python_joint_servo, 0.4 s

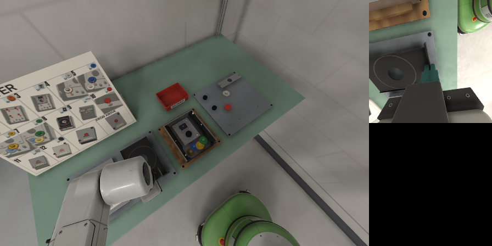R joints -101 85 117 115 -72 -68 72, 568 241 35, 0 0 -100, -100 1 0, 3. Torso joints 511. Base. Head -34 64. Camera 493 160 542, 36 -25 -90, -57 -82 0
arm.servo_j([-1.763, 1.476, 2.044, 2.015, -1.263, -1.193, 1.248])
arm.gripper.move(0.003)
torso.move(0.511)
base.move(0.000, 0.000, 0.000)
head.move(-0.602, 1.119)

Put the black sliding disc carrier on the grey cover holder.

arm.servo_j([-1.763, 1.470, 2.049, 2.012, -1.256, -1.190, 1.248])
arm.gripper.move(0.000)
